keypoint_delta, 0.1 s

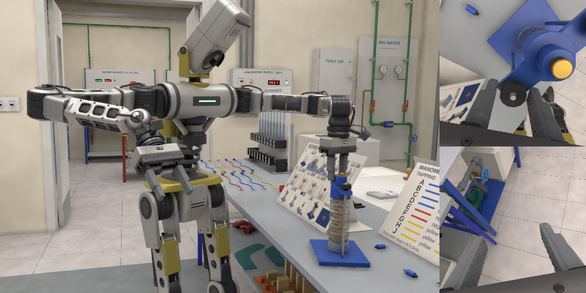R -101 219 862, 47 69 -55, -77 0 -64, 65. L 359 246 1170, 0 100 0, -86 0 -51, 37. Base. Camera 476, 0 13 99, 100 -1 0

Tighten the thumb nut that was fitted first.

R500500500 L500500501495500496506500502 B500500500
